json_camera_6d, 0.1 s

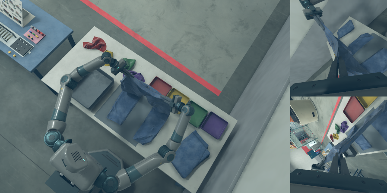R 133 7 1702, -62 -34 70, -17 94 31, 5. L -105 -156 1748, 66 47 58, -72 62 32, 5. Base. Camera 2976, 5 -34 -94
{"right": {"position": [0.133, 0.007, 1.702], "rotation": [0.766, -0.070, 0.639, -0.171, 0.936, 0.307], "gripper": 0.005}, "left": {"position": [-0.105, -0.156, 1.748], "rotation": [0.206, 0.632, -0.747, -0.718, 0.616, 0.324], "gripper": 0.005}, "base": [0.000, 0.000, 0.000]}

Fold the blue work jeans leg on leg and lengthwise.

{"right": {"position": [0.130, 0.031, 1.755], "rotation": [0.774, -0.091, 0.626, -0.153, 0.933, 0.326], "gripper": 0.007}, "left": {"position": [-0.109, -0.136, 1.802], "rotation": [0.194, 0.655, -0.730, -0.719, 0.601, 0.349], "gripper": 0.007}, "base": [0.000, 0.000, 0.000]}
